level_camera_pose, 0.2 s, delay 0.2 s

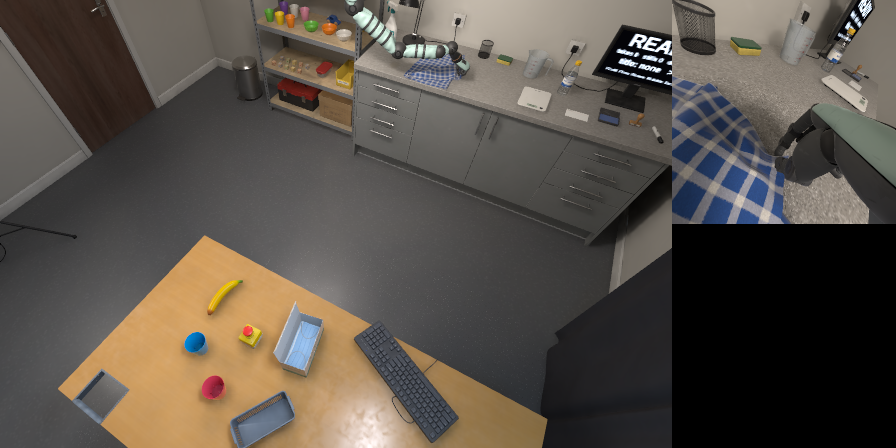R 822 1345 2230, 1 98 19, 99 1 -12, 0, tips 14 40 122, 21 54 124, 5 45 62, -12 43 55, -28 40 51. Base. Camera 1442, 0 80 59, 100 0 0
R706836808501598519599501488000t500500500i500500500m500500500r500500500l500500500 B500500500

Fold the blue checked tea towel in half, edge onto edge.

R704829810500600498600500508000t502506498i500494498
